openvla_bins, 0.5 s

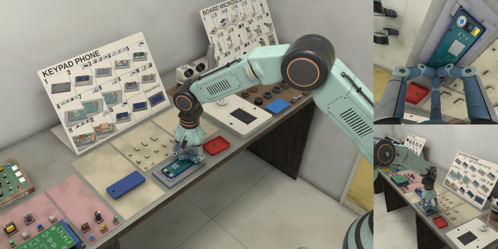R 10 109 1216, 1 76 65, -69 -47 55, 3, tips 0 -10 133, 8 4 133, -8 5 133. Camera 866, 0 -78 -63

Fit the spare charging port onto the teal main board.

128 126 126 128 128 128 0 128 129 127 126 128 128 129 127 127
